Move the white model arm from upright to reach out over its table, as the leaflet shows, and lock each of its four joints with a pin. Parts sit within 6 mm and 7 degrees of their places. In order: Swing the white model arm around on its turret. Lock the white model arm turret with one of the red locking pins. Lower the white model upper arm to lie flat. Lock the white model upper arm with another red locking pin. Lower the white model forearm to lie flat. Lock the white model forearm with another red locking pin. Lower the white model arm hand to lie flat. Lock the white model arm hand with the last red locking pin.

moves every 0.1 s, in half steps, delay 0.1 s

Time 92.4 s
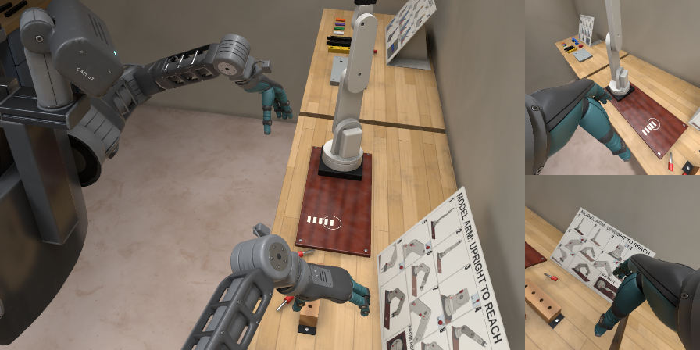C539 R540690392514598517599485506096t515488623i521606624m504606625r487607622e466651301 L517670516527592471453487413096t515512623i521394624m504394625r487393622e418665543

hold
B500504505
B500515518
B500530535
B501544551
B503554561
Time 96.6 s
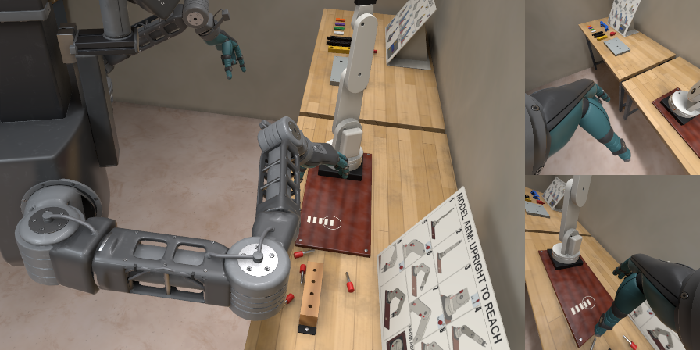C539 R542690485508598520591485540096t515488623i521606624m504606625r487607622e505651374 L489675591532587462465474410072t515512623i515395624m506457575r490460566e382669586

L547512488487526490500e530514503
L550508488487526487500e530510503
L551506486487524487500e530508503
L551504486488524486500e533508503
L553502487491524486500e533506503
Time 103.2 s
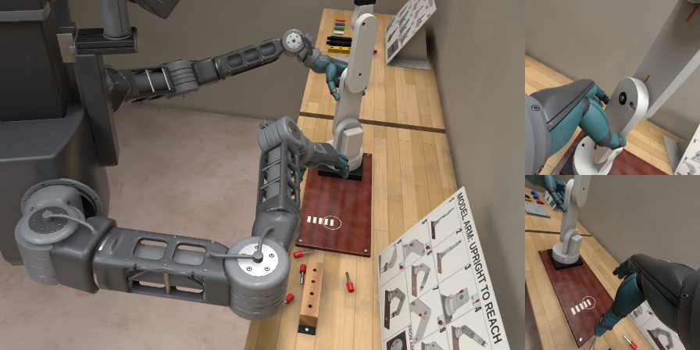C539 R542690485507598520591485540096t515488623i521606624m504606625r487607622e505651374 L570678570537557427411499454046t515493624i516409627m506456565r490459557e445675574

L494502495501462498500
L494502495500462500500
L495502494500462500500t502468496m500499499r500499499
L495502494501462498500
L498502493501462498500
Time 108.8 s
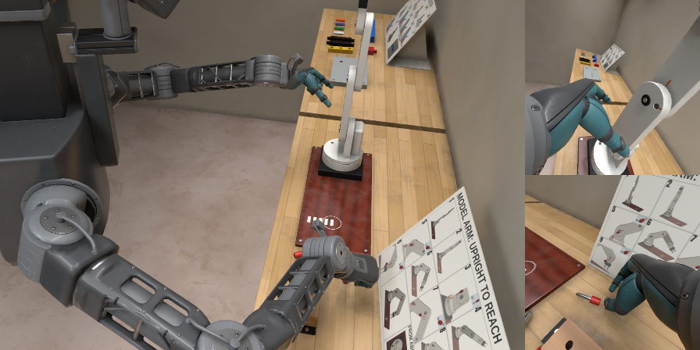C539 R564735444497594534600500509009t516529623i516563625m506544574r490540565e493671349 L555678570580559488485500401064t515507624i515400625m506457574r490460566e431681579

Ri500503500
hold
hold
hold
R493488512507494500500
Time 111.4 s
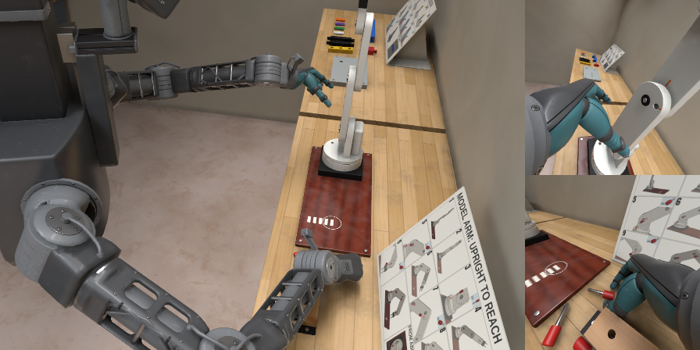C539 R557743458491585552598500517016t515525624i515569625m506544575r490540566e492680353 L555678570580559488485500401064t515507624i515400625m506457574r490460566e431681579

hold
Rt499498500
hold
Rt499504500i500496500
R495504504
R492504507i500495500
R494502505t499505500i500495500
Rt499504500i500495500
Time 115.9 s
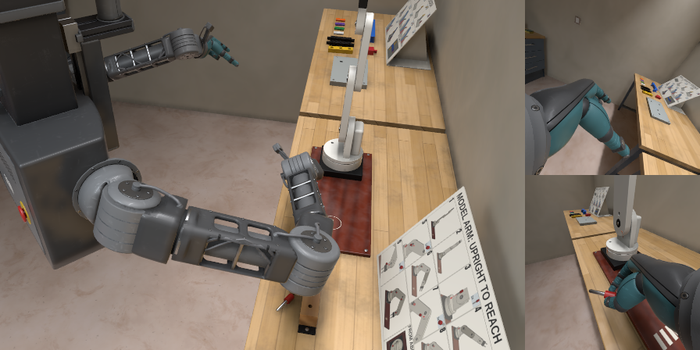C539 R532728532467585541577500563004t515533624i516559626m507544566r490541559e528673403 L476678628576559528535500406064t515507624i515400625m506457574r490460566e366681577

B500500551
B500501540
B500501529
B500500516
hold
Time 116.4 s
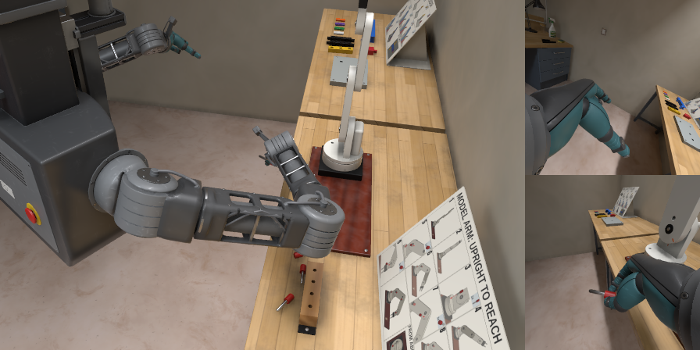C539 R516728551460585535566500575004t515533624i516559626m507544566r490541559e533673426 L446678638570559540549500413064t515507624i515400625m506457574r490460566e344681568

hold
hold
hold
hold
hold
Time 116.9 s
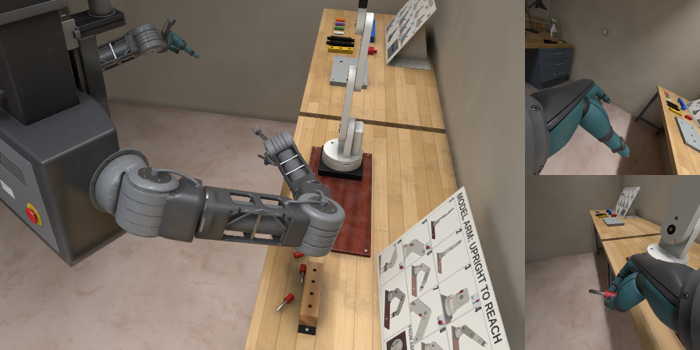C539 R516728551460585535566500575004t515533624i516559626m507544566r490541559e534673427 L446678637570559540549500413064t515507624i515400625m506457574r490460566e343681568

R492492514494496488500
R483484529490492477500
R478480539487490470500t502506498i501494498r500500501
R482482537484488468500
R487482533484488468500
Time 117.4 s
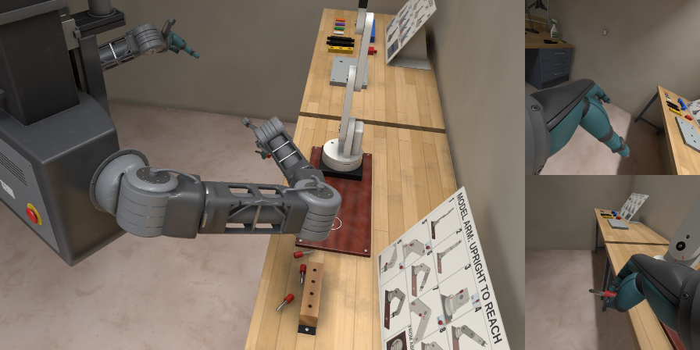C539 R513725557474593526561495579004t516533624i516559626m507544566r490541559e533671435 L446678638570559540549500413064t515507624i515400625m506457574r490460566e343681568

R493480530484490468500t501505499
R501482526484492468500
R506482525486492469500
R513482523486490469500
R516482522484490468500
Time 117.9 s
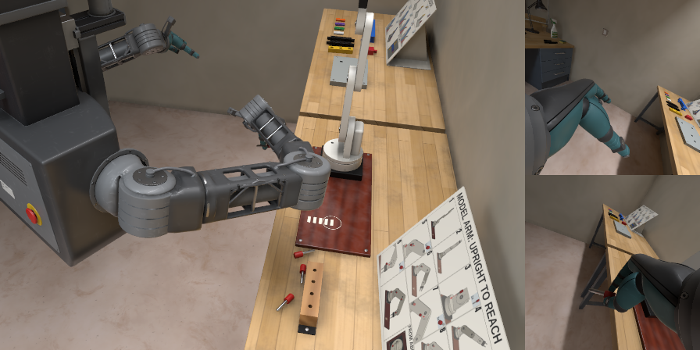C539 R514721564500599511552490585004t517532624i516559625m507544566r490541559e529664449 L446678637570559540549500413064t515507624i515400625m506457574r490460566e343681568

R520484520484490468500
R524484521485490466500
R531484519485492466500
R534484518486492469500
R539484518486490469500
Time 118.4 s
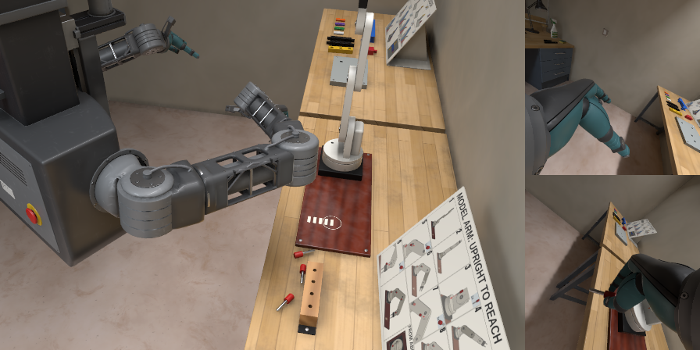C539 R522716569530595498541489591004t517532624i516559625m507544566r490541559e524657460 L446678637570559540549500413064t515507624i515400625m506457574r490460566e343681568

R545486517485490466500
R549486515485492466500
R552484514486492469500t500507498
R559486512486490469500t499506499
R564486511484490468500
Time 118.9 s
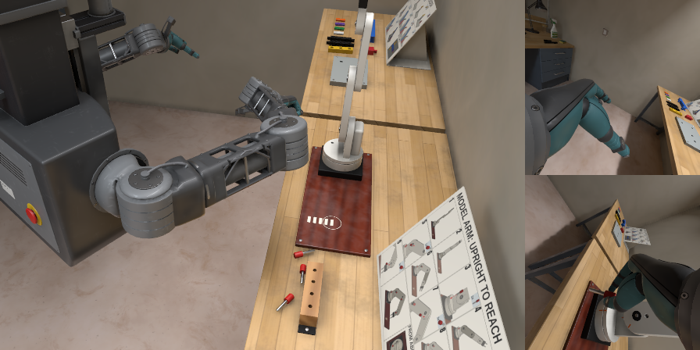C539 R536711573557582489530492595004t516532624i516559625m507544566r490541559e519652467 L446678637570559540549500413064t515507624i515400625m506457574r490460566e343681568

R569486512485490466500t500507498i501493498r500500499
R573488513487490467500t501506498i501494499
R578490509486490469500t501508497i501493498m500500499
R577492508487492470500i501492497r500501499
R552508504491494478500t500509498i501490497m500500498r500501498
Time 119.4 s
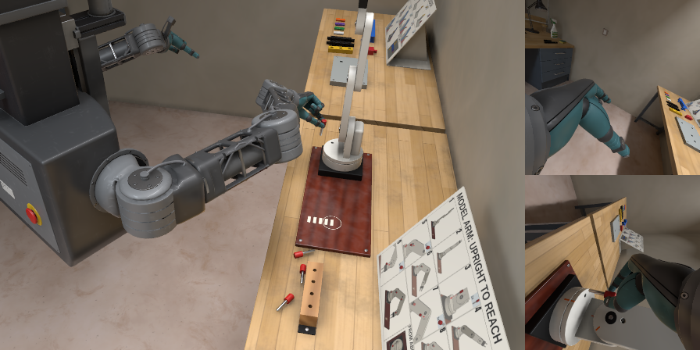C539 R557707575579559486519498598004t516533624i516559626m507544566r490542559e515651471 L446678637570559540549500413064t515507624i515400625m506457574r490460566e343681568

R523528503t501510497m500501498
R507526500498498496500m500501498r500501498
R503512500t501506498i501495498m500500499
Rt500505499m500499501r500500501
Rm500499502r500499502
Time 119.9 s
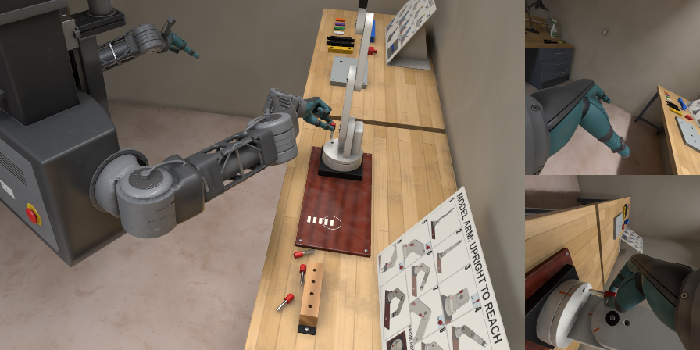C539 R562711576584553486517500599004t516533624i516559626m507545564r490543556e512654473 L446678637570559540549500413064t515507624i515400625m506457574r490460566e343681568

Rt500505499r500499503
Rm500500502
hold
R503506500
R506514499
R506514499
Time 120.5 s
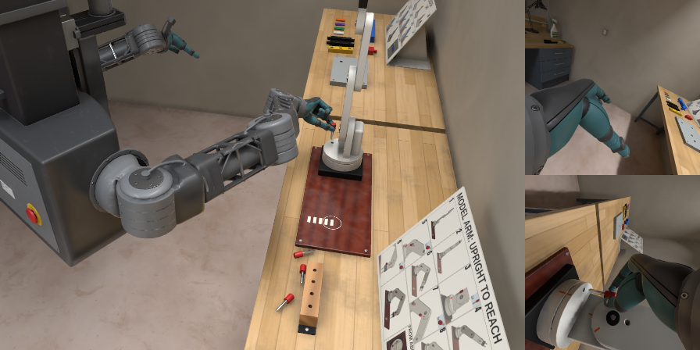C539 R563711576584553486517500599004t516532624i516559625m507544566r490542559e512655473 L446678637570559540549500413064t515507624i515400625m506457574r490460566e343681568

R503506500
hold
hold
R501508498501500498500
R501516498
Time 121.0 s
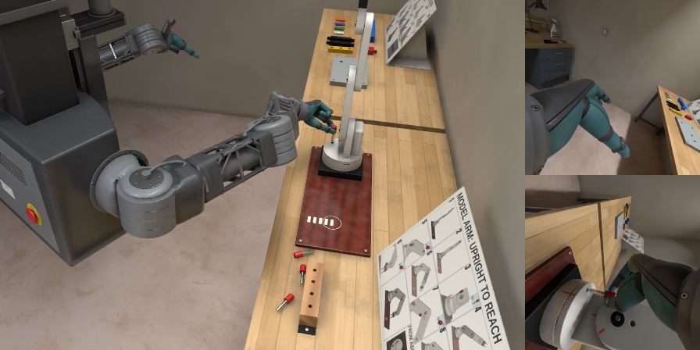C539 R563713575584553486517500599004t516532624i516559625m507544567r490542559e512656473 L446678637570559540549500413064t515507624i515400625m506457574r490460566e343681568

R501524498501500498500
R500526500
R500528500
R500526500
R500524500
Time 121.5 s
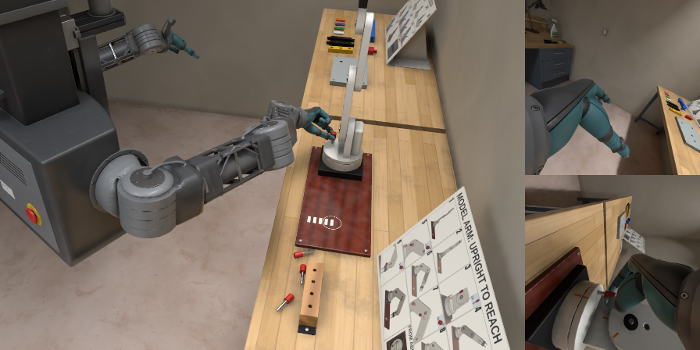C539 R564720575584552486517499599004t516532624i516559625m507544567r490542559e511659474 L446678637570559540549500413064t515507624i515400625m506457574r490460566e343681568

R500522500
R500514500
R500508500
Rt502506499
Rt502508498i501494498
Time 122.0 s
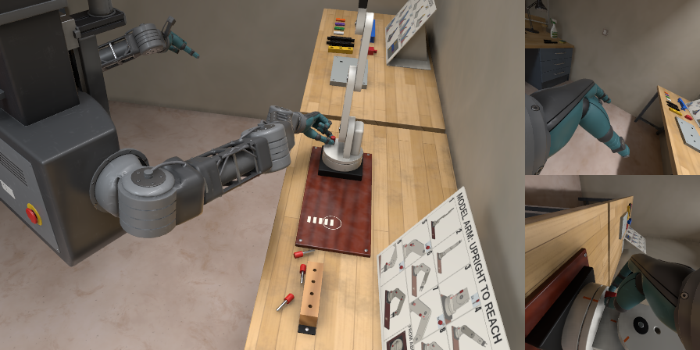C539 R564723575585552486517499599004t515532624i516559625m507544567r490542559e509662475 L446678637570559540549500413064t515507624i515400625m506457574r490460566e343681568

Rt502509498i501492498m500500499r500500499
Rt502510497i501491498m500500498r500500498
R500504500500502500500t502508498i501493498 L497500500
R500502500500504500500t501503499i501498499m500500501r500500501 L482500504
Rt500499500i500501499 L462500506
R500502500500502500500t500497500i500504500 L443498509
Rt500495500i499505500 L434500510
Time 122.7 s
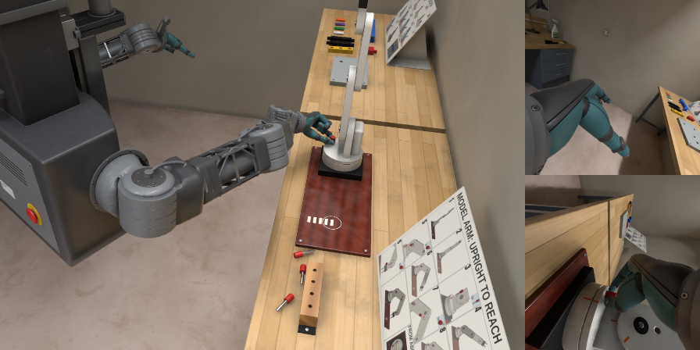C539 R564723575584552485518499598006t515531624i516560625m507544566r490542559e508663476 L440678638570559540549500413064t515507624i515400625m506457574r490460566e339680567

Rt500492500i499509500m500499503r500499503 L439500511
R501494498t500495500i499506500m500499505r500499505 L454500508
R503474500m499500505r500499505 L476498505
R501452498499502502500m499500504r500499504
R492438491498504506500 L500500500
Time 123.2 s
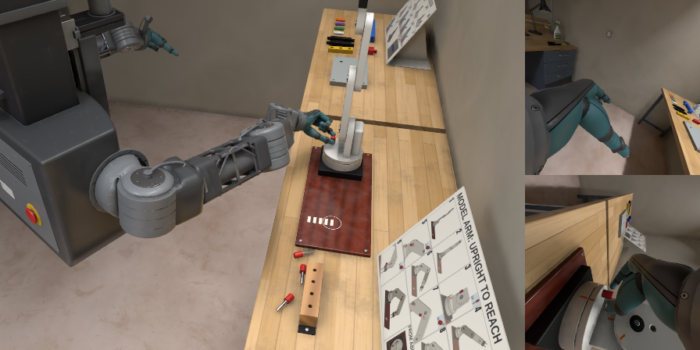C539 R564720575584552484519499598016t515525624i515568625m506543571r490541564e509662475 L428678640570559540549500413064t515507624i515400625m506457574r490460566e326674564

R479438479494506511500m500500502
R463448459488510519500t500501500
R451458445482514527500
R445462440481516531500
R445464440481516531500m500500501
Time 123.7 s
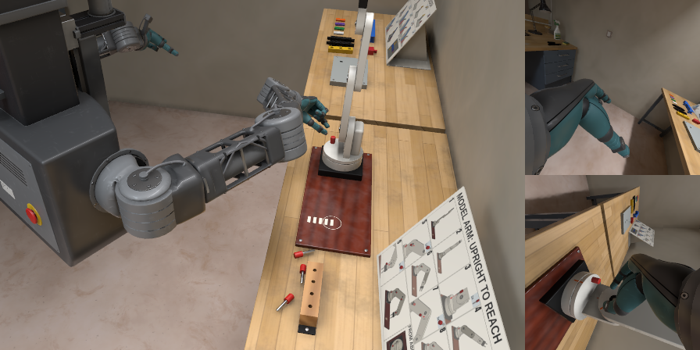C539 R555707565573562472526512596015t515525624i515568625m506543573r490540566e517649469 L428678640570559540549500413064t515507624i515400625m506457574r490460566e326674564

R450468447482514527500
R460474457485512523500
R477486475491508516500
R493496490
hold
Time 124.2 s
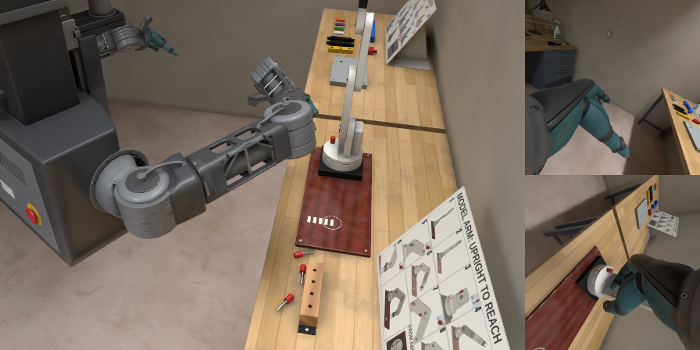C539 R544701554557571459531528591015t515526624i515568625m506543574r490540566e521642464 L428678640570559540549500413064t515507624i515400625m506457574r490460566e326674564

hold
B500500499
B499499493
B497498483
R501500498 B495497470
B493496457
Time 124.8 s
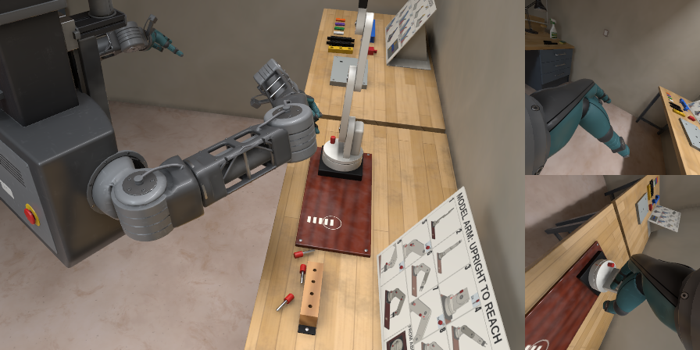C539 R547701548555571456535528589015t515526624i515568625m506543574r490540566e521642461 L435678639572559538546500411064t515507624i515400625m506457574r490460566e329674565

B491494447
B490492438
B489491431
B489491426
B489489424
